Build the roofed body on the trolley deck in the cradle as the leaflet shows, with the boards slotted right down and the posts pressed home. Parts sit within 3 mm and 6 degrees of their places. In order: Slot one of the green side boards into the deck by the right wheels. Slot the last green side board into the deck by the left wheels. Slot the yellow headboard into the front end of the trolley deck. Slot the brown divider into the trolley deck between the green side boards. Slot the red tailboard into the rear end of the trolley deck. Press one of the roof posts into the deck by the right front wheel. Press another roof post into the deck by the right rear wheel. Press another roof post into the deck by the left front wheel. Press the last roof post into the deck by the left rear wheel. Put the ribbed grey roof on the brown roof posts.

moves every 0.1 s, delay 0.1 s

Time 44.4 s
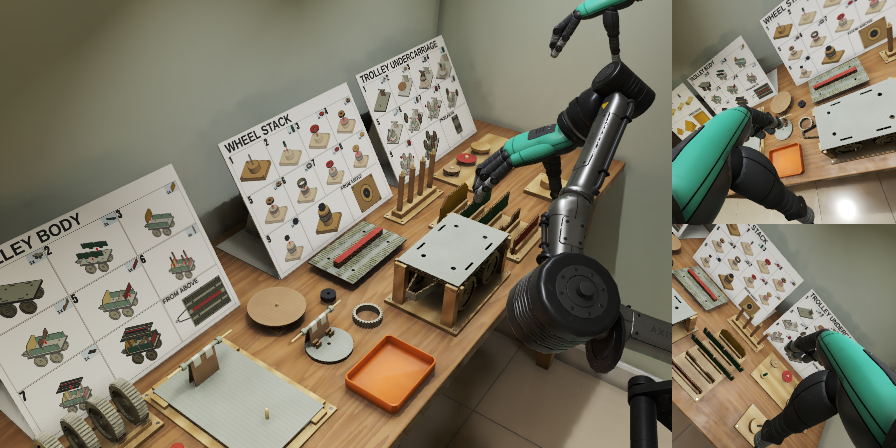C533 R623605562500600500406500534096t515488623i521606624m504606625r487607622l472604602e692625546 L571627460500600500594500466096t515512623i521394624m504394625r487393622l472396602e562614381

hold
L500501500
R500501500e500501501 Le500499498
Re500501501 Le502495496
Re500500501 Le503492494
Re500501501 Le503491493
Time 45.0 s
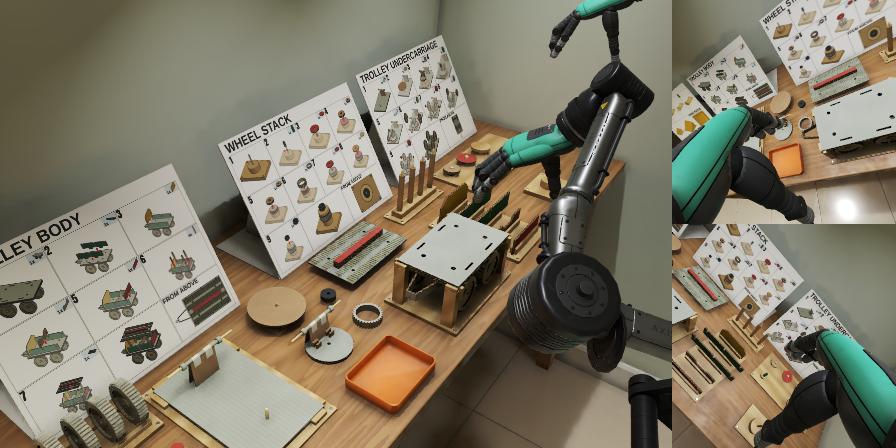C533 R623605562500600500406500534096t515488623i521606624m504606625r487607622l472604602e692625546 L571627460500600500594500466096t515512623i521394624m504394625r487393622l472396602e563613380

Re499501500 Le504490492
Re499501500 L499502500e504489492
Re499500499 Le505487492
Re498501498 Le504489493
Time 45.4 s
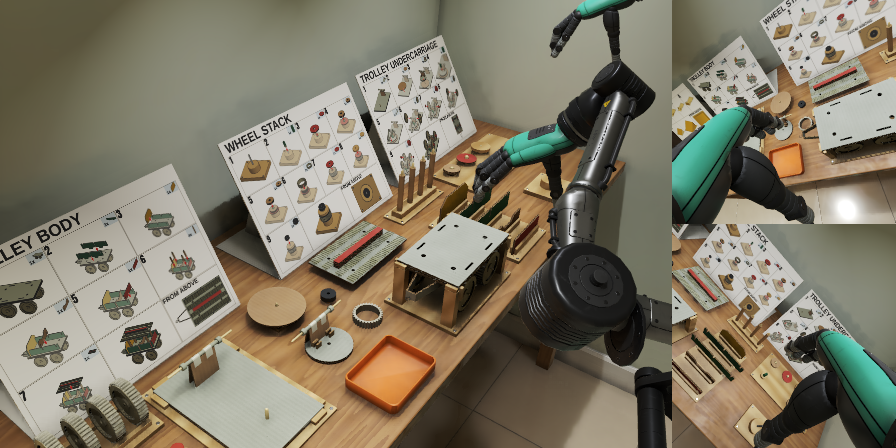C533 R623605562500600500406500534096t515488623i521606624m504606625r487607622l472604602e692625546 L571627460500600500594500466096t515512623i521394624m504394625r487393622l472396602e564608377

Re499500498 L500499499e504488494
R500500499e499500498 L501500499e503491495
Re499499497 L500499500e503492496
R500498500 Le503493497
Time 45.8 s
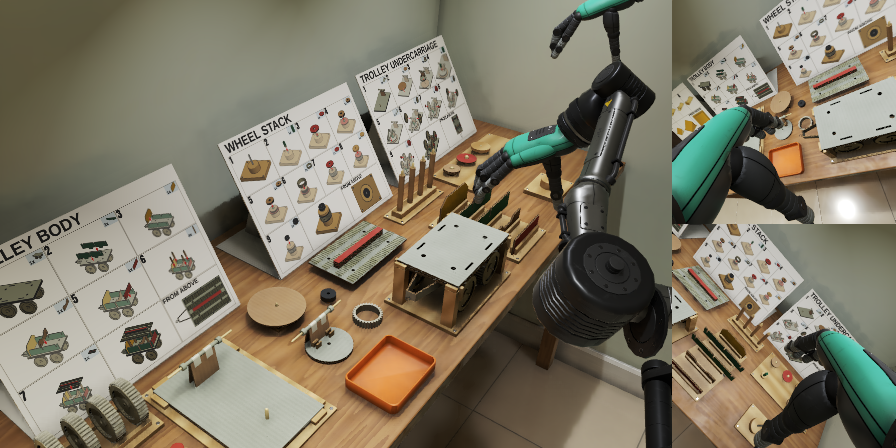C533 R623605562500600500406500534096t515488623i521606624m504606625r487607622l472604602e692625545 L571628460500600500594500466096t515512623i521394624m504394625r487393622l472396602e566603374

hold
hold
hold
hold
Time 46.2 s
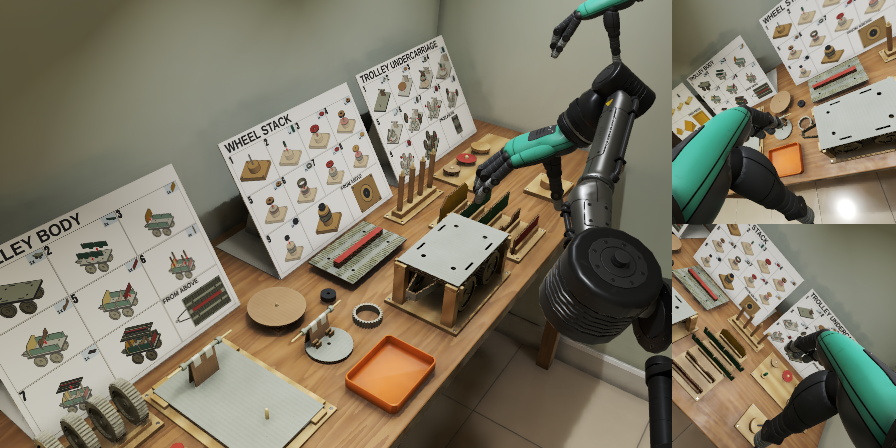C533 R623605562500600500406500534096t515488623i521606624m504606625r487607622l472604602e692625545 L571628460500600500594500466096t515512623i521394624m504394625r487393622l472396602e567602374

hold
hold
B501501497
B505504487
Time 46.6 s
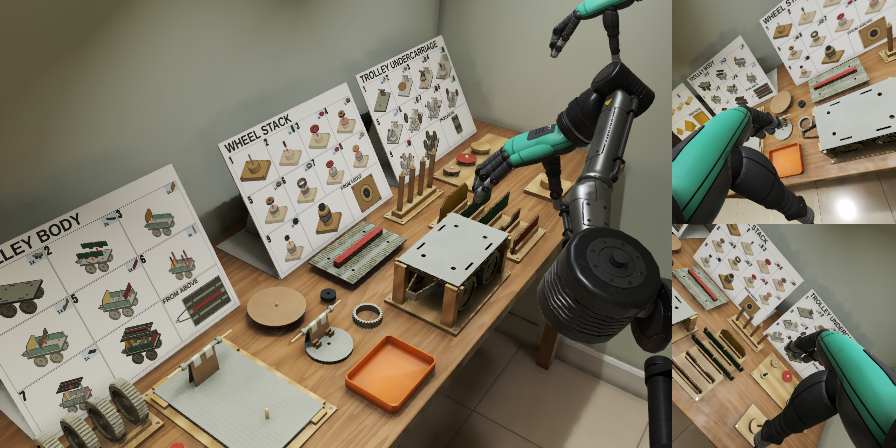C533 R623605562500600500406500534096t515488623i521606624m504606625r487607622l472604602e692625544 L571627460500600500594500466096t515512623i521394624m504394625r487393622l472396602e566602374

B510508473
B515512460
B520515449
B524518439
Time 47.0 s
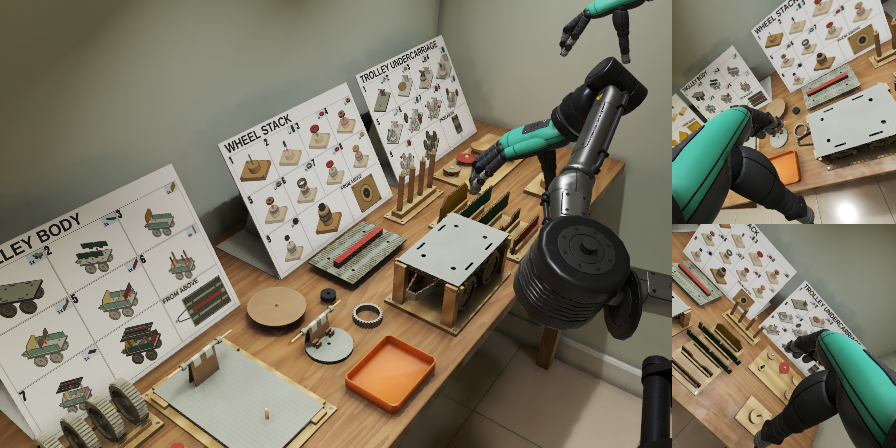C533 R631605564500600500410500543096t515488623i521606624m504606625r487607622l472604602e699625539 L570627468500600500590500457096t515512623i521394624m504394625r487393622l472396602e554602384

B527520432
B528520428
B529520427
B528520429
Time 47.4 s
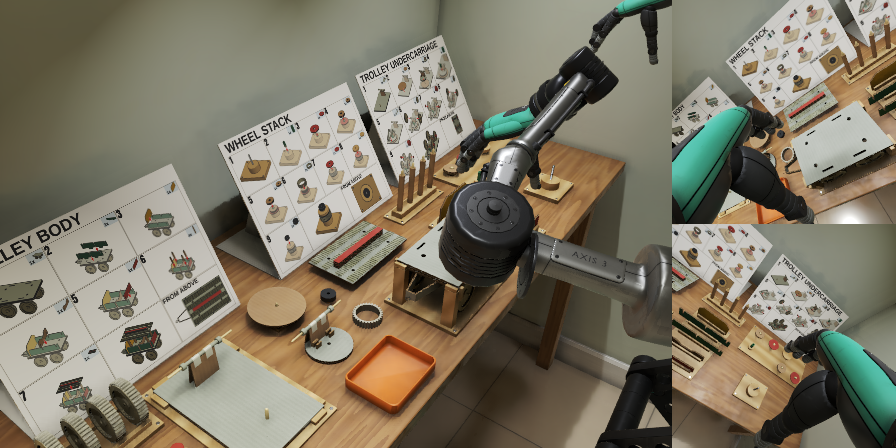C533 R645604565500600500419500559096t515488623i521606624m504606625r487607622l472604602e707625530 L567627481500600500581500441096t515512623i521394624m504394625r487393622l472396602e540602400

B526519434
B522517442
B518515452
B514511464
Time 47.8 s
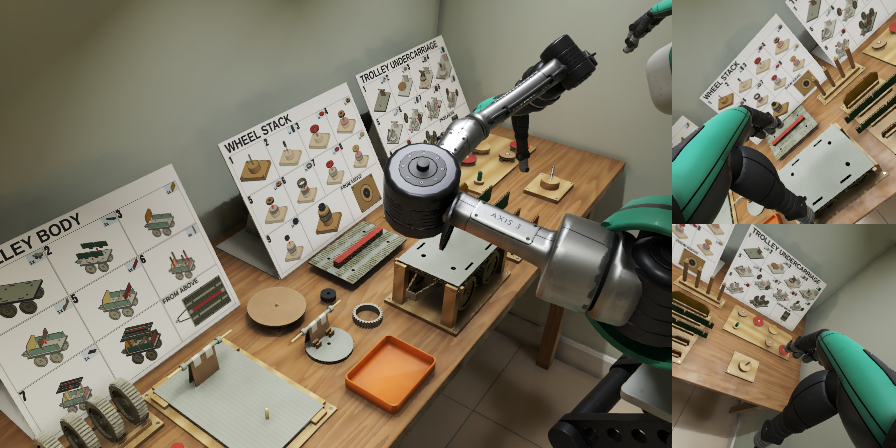C533 R661605564500600500432500574096t515488623i521606624m504606625r487607622l472604602e715625517 L568628498500600500568500426096t515512623i521394624m504394625r487393622l472396602e525602423

B509507478
B503503491
hold
hold
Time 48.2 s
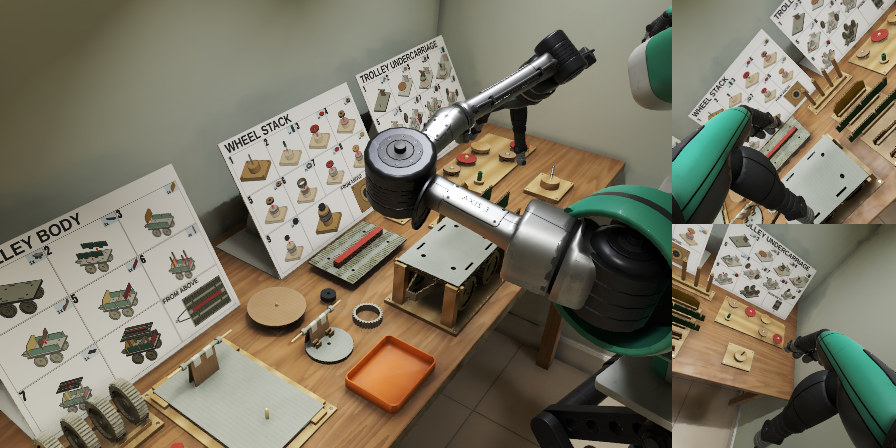C533 R667605563500600500438500578096t515488623i521606624m504606625r487607622l472604602e717625512 L570628503500600500562500422096t515512623i521394624m504394625r487393622l472396602e521602432

hold
hold
hold
hold
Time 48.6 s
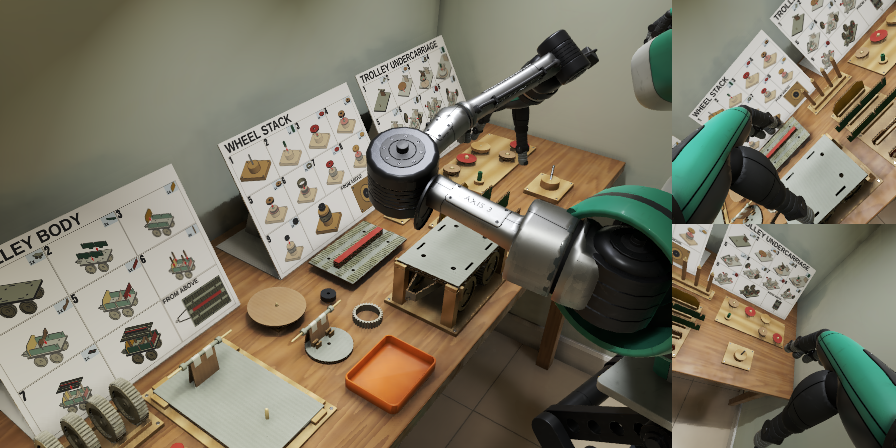C533 R668605562500600500438500578096t515488623i521606624m504606625r487607622l472604602e717625512 L570627503500600500562500422096t515512623i521394624m504394625r487393622l472396602e521602432

hold
hold
hold
hold
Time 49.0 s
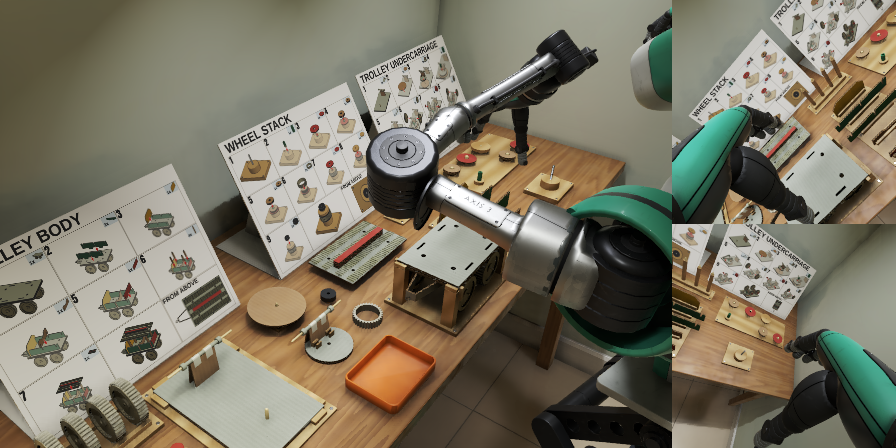C533 R668605562500600500438500578096t515488623i521606624m504606625r487607622l472604602e717625512 L570627503500600500562500422096t515512623i521394624m504394625r487393622l472396602e521602432

Rr500498500
Ri501500500m501500500r500475500l501490505
Ri502500500m502500500r501445484l504460505
Ri502500500r502441459l507438483
Rr502462446l506448457
Rr501487462l503476456
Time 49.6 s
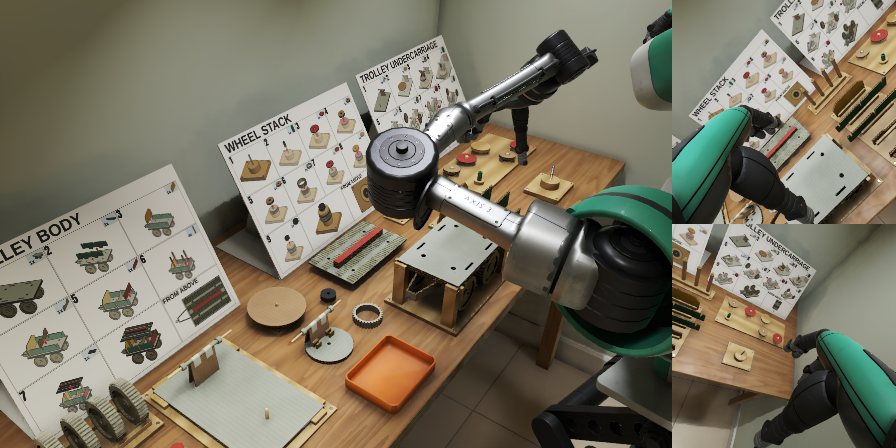C533 R668605562500600500438500578096t515488623i523605624m506606625r489545594l477550598e717625512 L570627503500600500562500422096t515512623i521394624m504394625r487393622l472396602e521602432

Rr501499484l500498473
Rr501500496l500500493
R498503500t500503501i501494501m500497500l501500496 L498498496500501500500
R490513499501499501500t500509501i501488501m500491500r500500499e500512497 L488492482500504500500e487486475
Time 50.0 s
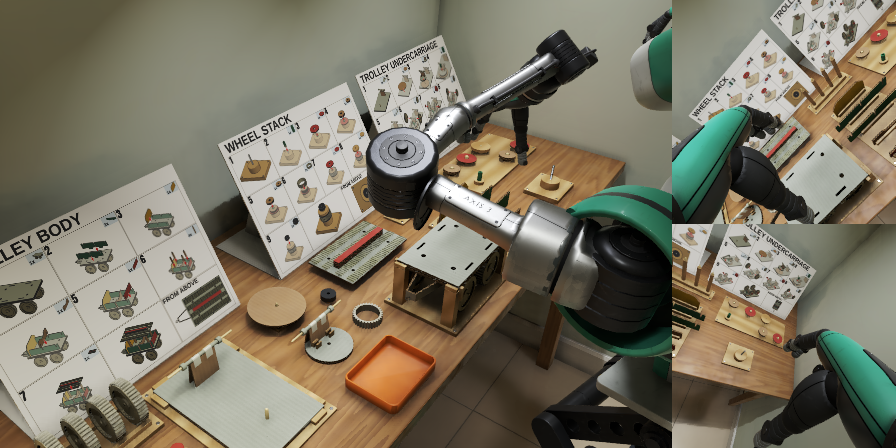C533 R668605562500600500438500578096t515488623i523605624m506606625r490540567l478538562e717626512 L570627503500600500562500422096t515512623i521394624m504394625r487393622l472396602e521602431

R480525497503498503500t500511501i500486501m500488500l500501498e502520492 L478487467500507500500e478477453
R472534495504497503500t500511500i500488500m500488500e501528489 L472483458500508500500e476487444
R469539495504497504500t500511500i500489500m500488500 L471483455500508500500e480500444
R468540496504497504500t500512500i500489500m500488500 L471483457500509500500e484505442
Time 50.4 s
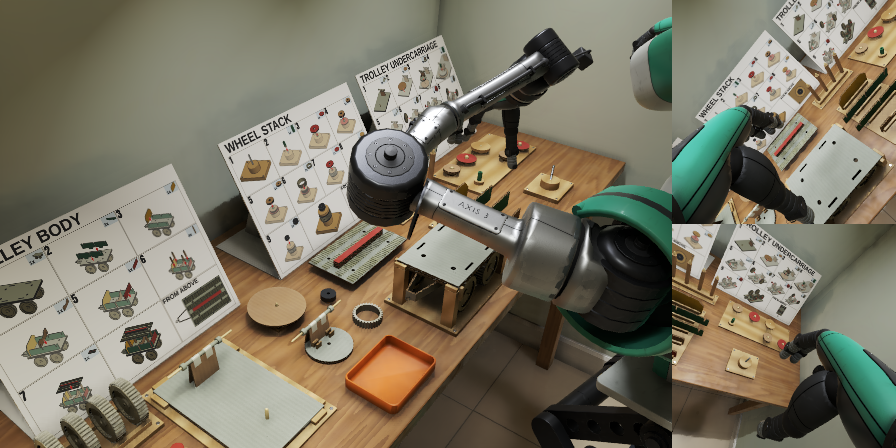C533 R660615561497600503436495576078t515499624i524590626m506594625r490540566l479539560e717633509 L562623491500600500555501417096t515512623i521394624m504394625r487393622l472396602e514596415

R467541497504497504500t500514500i500489500m501488500 L472483458499509500500
R466540497504497504500t500512500i500488500m501488500 L471483457499509500500
R465537496503497503500t500511500i500488500m500488500 L470483457499509500500
R464535495503496503500t500510500i500487500m500488500 L470483456499509499500
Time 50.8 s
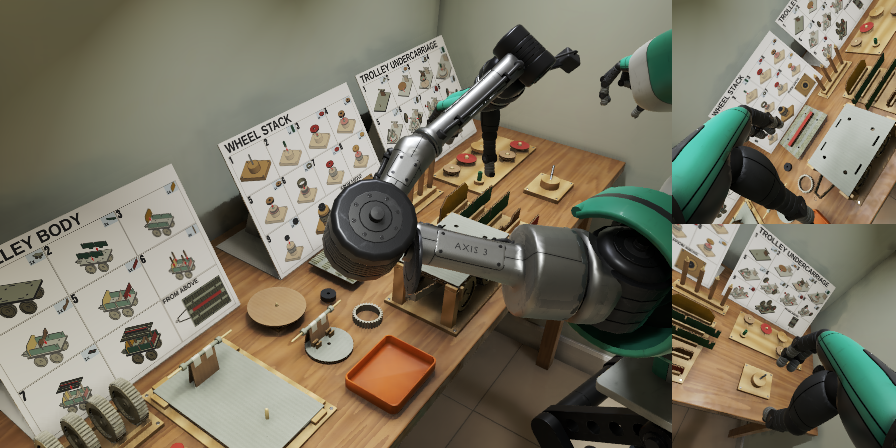C533 R643635560490599509433486573045t515516624i524574626m507577625r490540566l478539560e713649503 L548615470500600501542501409096t515512623i521394624m504394625r487393622l472396602e509601383

R462535496503496503500t500509500i500494500m500488500 L471484456499509499500
R460534496503496503500t500510500i500494500m500495500 L471484457499509500500
R459531497503496502500t500509500i500496500m500495500 L471483457499509500500
R456527496501496501500t500504499i499495499m500497499 L471482457500509500500
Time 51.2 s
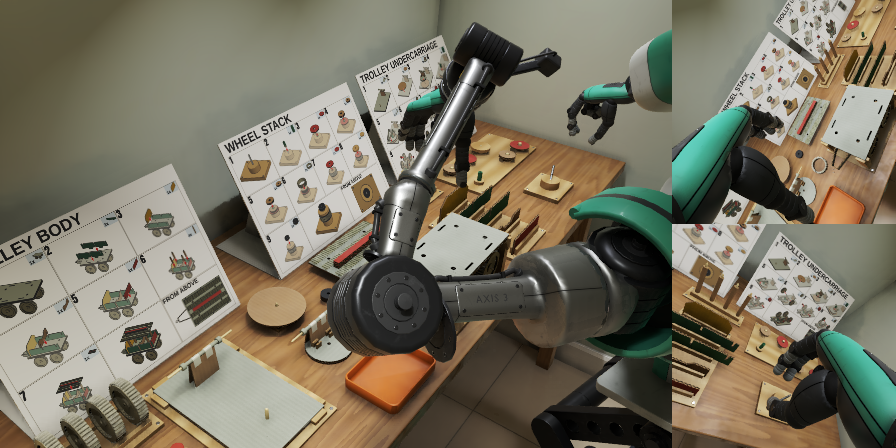C533 R626650558486598513429481568023t515527625i524564626m506565625r490540566l478539560e711654502 L535608450500600500529500404096t515512623i521394624m504394625r487393622l472396602e515605358

R453522496500496500500t501516494i498489496m499488496r500500498l501500498 L471482458500509500500
R451516497500496499500t500501499i500499499m500499499r499500500l501500500e470503520 L472484461499508500500
R451513498499496499500t501511497i500496499m500496498r500500498l500500499 L476487467499507500500
R454517497498496498500t499493503i501506502m500504502r500500501l500500501 L487493480
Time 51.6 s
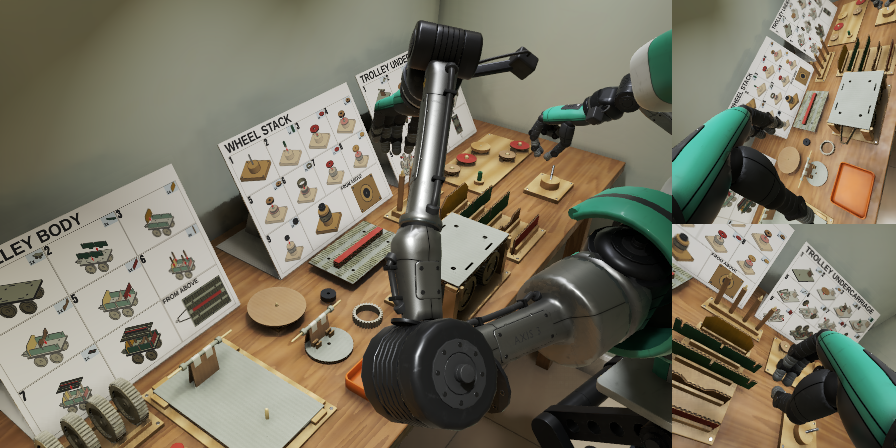C533 R605659556486598512425482563006t516537622i523557624m506559623r490540565l479539559e698655510 L523600433500600501516501401096t515512623i521394624m504394625r487393622l472396602e524607344

R460525497498496498500t500500501i500501501m500499501 L496498494
R471533499499497499500t501509497i499496498m500495498r500501498l500500498
R482538500t500496501i500502501m500502501r500500501l500500501
R492536500500500500500r500500501l500500501
